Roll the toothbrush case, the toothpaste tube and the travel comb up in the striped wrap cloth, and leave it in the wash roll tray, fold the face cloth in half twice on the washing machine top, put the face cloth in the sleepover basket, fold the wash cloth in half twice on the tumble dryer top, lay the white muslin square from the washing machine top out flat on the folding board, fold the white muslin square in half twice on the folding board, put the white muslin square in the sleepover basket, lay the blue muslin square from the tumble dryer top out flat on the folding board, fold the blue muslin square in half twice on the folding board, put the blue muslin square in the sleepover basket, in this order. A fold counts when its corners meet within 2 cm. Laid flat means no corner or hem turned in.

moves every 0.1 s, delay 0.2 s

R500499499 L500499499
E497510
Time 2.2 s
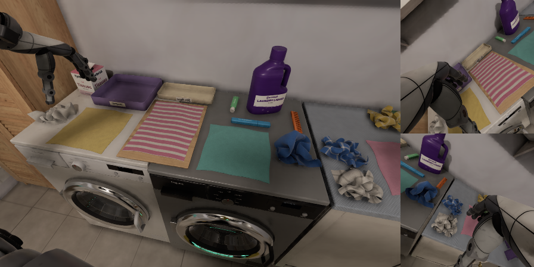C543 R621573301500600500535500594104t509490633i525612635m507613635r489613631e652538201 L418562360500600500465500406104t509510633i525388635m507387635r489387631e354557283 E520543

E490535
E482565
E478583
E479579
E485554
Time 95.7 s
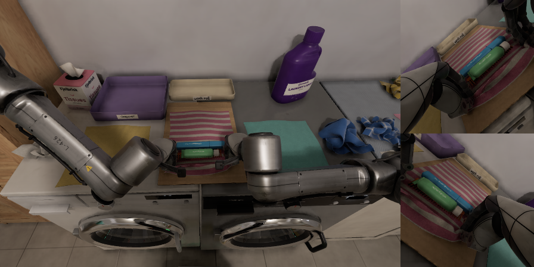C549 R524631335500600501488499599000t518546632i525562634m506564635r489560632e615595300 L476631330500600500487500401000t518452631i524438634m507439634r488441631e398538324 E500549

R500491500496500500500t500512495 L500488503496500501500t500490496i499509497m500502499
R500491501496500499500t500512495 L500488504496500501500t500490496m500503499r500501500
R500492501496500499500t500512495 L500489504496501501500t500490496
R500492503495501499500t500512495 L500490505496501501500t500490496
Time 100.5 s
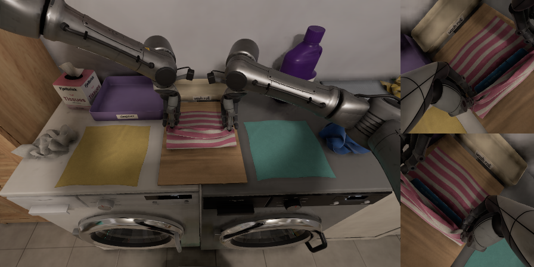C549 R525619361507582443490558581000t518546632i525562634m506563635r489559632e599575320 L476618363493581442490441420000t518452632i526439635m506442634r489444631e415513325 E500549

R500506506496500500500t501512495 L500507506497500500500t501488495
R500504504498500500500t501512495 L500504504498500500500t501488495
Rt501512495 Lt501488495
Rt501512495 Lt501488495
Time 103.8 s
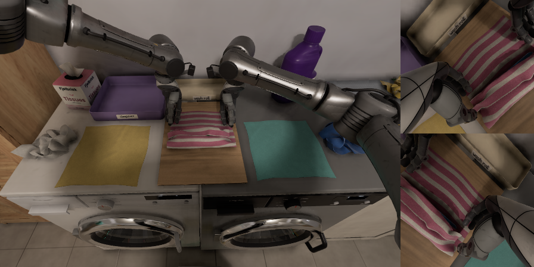C549 R525621368508578438491562578039t514523634i525578635m506578635r489579632e593574323 L476621370492578437491437423039t514477634i525422636m506422635r488421631e419521328 E500549

R499487496t500499500i500501500m500501500r500501500 L500487497t500500499i500499500m501500500r501500500e502494499
R499483495t499496500i500504500m500504500r500504500 L500483495t499504500i500496500m500496500r500496500e500492498
R500484494501500500500t500499500i500501500m500501500r500501500 L500485493501501500500t500501500i500499500m500499500r500499500e497493497
R499489490505499501500t499497500i500503500m500503500r500503500 L501490489505501499500t499503500i500497500m500497500r500497500e494489495
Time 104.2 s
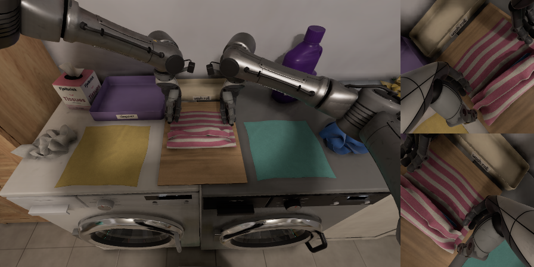C549 R525618367508578438491562578040t514523634i525579636m506579635r489580632e593571323 L476617370492578438491437423039t514477634i525421636m507422635r489421631e419518328 E500549

R496494484509498502500t500499500i500501500m500501500r500501500 L503495484509502497500t500501500i500499500m500499500r500499500e490485492
R495497481511498503500t499496500i500504500m500504500r500504500 L503497480512503497500t499505500i500496500m500495500r500495500
R495497480512497503500t500499500i500501500m500501500r500501500 L503497479513503497500t500501500i500499500m500499500r500499500
R496497480512497503500t499496500i500503500m500503500r500503500 L503497479512502497500t499504500i500497500m500497500r500497500
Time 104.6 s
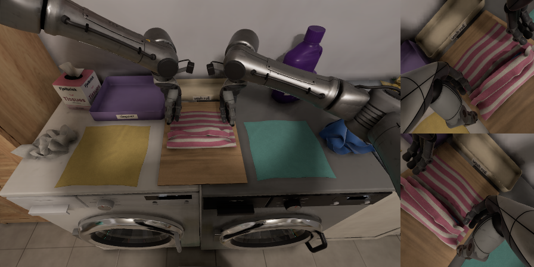C549 R524614363507584446488554583046t514520634i525582636m506582635r489583632e597571322 L477614365493583445487445418046t514480634i525418636m507418635r489418631e416512325 E500549

R496497481512498503500t500499500i500501500m500501500r500501500 L502498479511502496500t500501500i500499500m500499500r500499500
R495498481512498503500t499496500i500504500m500504500r500504500 L502498479512503496500t499504500i500496500m500496500r500496500
R495498480511497503500t500499500i500501500m500501500r500501500 L502499478512503497500t500501500i500499500m500499500r500499500
R495498479511497503500t499496500i500504500m500504500r500504500 L502499478511503497500t499504500i500496500m500496500r500496500
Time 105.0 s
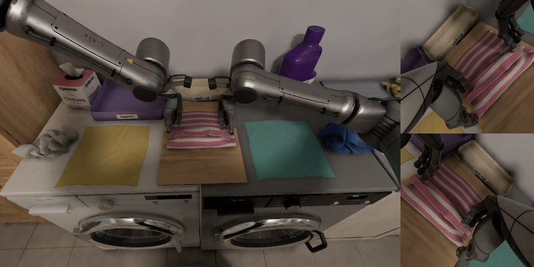C549 R522614356505593463483538591052t513517634i525585636m506585635r489585632e604574318 L478614358495592462482461410052t513483634i525415636m507415636r489415631e410506320 E500549

R496498480512498503500t500499500i500501500m500501500r500501500 L503499479511503496500t500501500i500499500m500499500r500499500
R496498480512498503500t499496500i500504500m500504500r500504500 L503499479512502496500t499504500i500496500m500496500r500496500e483515498
R495500481510497503500t499494500i500506500m500506500r500506500 L502501480511502497500t499506500i500494500m500494500r500494500
R497508485506498502500t499490500i500510500m500509500r500510500 L501508485507502498500t499509500i500490500m500491500r500491500
